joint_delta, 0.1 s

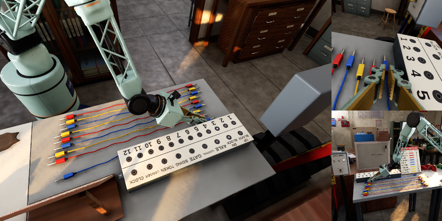R joints 54 46 113 124 43 -168, 720 -629 28, 81 -17 -56, -12 -99 12, 8. Torso joints 15. Base. Camera 361 -997 700, 27 56 -79, 93 -38 5

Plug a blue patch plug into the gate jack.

R493502493504495504501 B500500500
